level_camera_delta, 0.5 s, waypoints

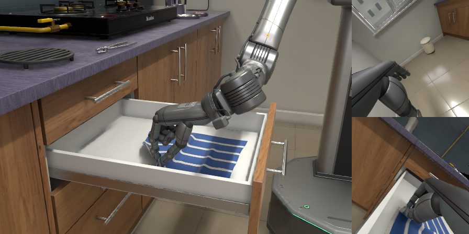R -33 377 737, -30 95 10, -90 -32 30, 0, tips 18 47 148, 19 66 149, 8 52 86, -12 48 76, -25 47 69. L 705 86 401, 0 100 0, 31 0 95, 114, tips 18 13 147, 25 -124 148, 5 -125 149, -15 -125 145, -33 -123 122. Camera 998, 0 35 94, 100 -1 0

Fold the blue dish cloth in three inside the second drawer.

R523518491504511509504t500490500i499508500m500500502r500500503l500499501 L500500500500500500500
